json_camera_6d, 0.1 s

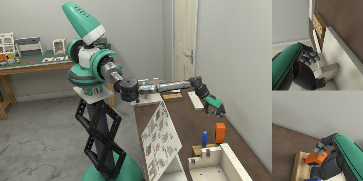R 413 130 1182, 7 88 47, 96 6 -27, 35, tips 14 22 124, 23 72 126, 7 72 125, -10 40 66, -22 39 60. L 78 20 1801, -4 20 98, -99 12 -7, 47, tips 15 -16 124, 21 -78 125, 4 -78 125, -12 -78 122, -28 -80 109. Base. Camera 971, -8 -88 -48
{"right": {"position": [0.413, 0.130, 1.182], "rotation": [0.264, -0.474, 0.840, 0.962, 0.062, -0.267], "gripper": 0.035, "thumb": [0.014, 0.022, 0.124], "index": [0.023, 0.072, 0.126], "middle": [0.007, 0.072, 0.125], "ring": [-0.010, 0.040, 0.066], "little": [-0.022, 0.039, 0.060]}, "left": {"position": [0.078, 0.020, 1.801], "rotation": [0.134, 0.971, -0.196, -0.990, 0.123, -0.066], "gripper": 0.047, "thumb": [0.015, -0.016, 0.124], "index": [0.021, -0.078, 0.125], "middle": [0.004, -0.078, 0.125], "ring": [-0.012, -0.078, 0.122], "little": [-0.028, -0.080, 0.109]}, "base": [0.000, 0.000, 0.000]}

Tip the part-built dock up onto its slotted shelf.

{"right": {"position": [0.431, 0.142, 1.147], "rotation": [0.291, -0.452, 0.843, 0.953, 0.065, -0.294], "gripper": 0.035, "thumb": [0.015, 0.021, 0.124], "index": [0.023, 0.072, 0.126], "middle": [0.007, 0.072, 0.125], "ring": [-0.010, 0.040, 0.067], "little": [-0.021, 0.039, 0.059]}, "left": {"position": [0.078, 0.020, 1.801], "rotation": [0.134, 0.971, -0.196, -0.990, 0.123, -0.067], "gripper": 0.047, "thumb": [0.015, -0.016, 0.124], "index": [0.021, -0.077, 0.125], "middle": [0.004, -0.078, 0.125], "ring": [-0.012, -0.079, 0.122], "little": [-0.027, -0.080, 0.109]}, "base": [0.000, 0.000, 0.000]}
